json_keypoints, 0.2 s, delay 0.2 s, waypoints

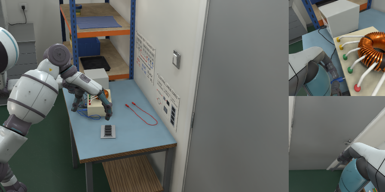R 655 -112 1304, 0 0 -100, 100 0 0, 119, tips 21 -14 152, 30 130 154, 6 130 154. L 272 645 837, 34 -6 -94, 45 -87 22, 0, tips 23 -41 133, 28 -67 136, 9 -56 79. Base. Camera 1094 -1122 1974, -19 86 -48, 97 24 4
{"right": {"points": [655.2, -111.9, 1424.0, 585.9, -111.5, 1303.9, 724.9, -111.6, 1304.1], "thumb": [21.3, -13.5, 151.9], "index": [29.9, 129.6, 153.6], "middle": [5.8, 130.2, 154.5]}, "left": {"points": [230.8, 651.6, 949.8, 276.5, 636.1, 839.5, 267.5, 653.5, 835.2], "thumb": [23.1, -41.5, 133.0], "index": [28.0, -66.7, 136.0], "middle": [9.1, -55.6, 79.1]}, "base": [0.0, 0.0, 0.000]}

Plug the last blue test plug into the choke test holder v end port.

{"right": {"points": [655.1, -111.1, 1423.9, 585.6, -110.9, 1303.9, 724.6, -110.9, 1303.9], "thumb": [21.3, -13.4, 152.0], "index": [30.0, 129.5, 153.6], "middle": [5.7, 130.2, 154.5]}, "left": {"points": [239.1, 659.5, 952.0, 276.6, 637.2, 839.7, 269.0, 655.2, 835.4], "thumb": [26.8, -62.8, 121.2], "index": [31.6, -47.8, 122.7], "middle": [9.1, -55.6, 79.2]}, "base": [0.0, -0.3, 0.000]}
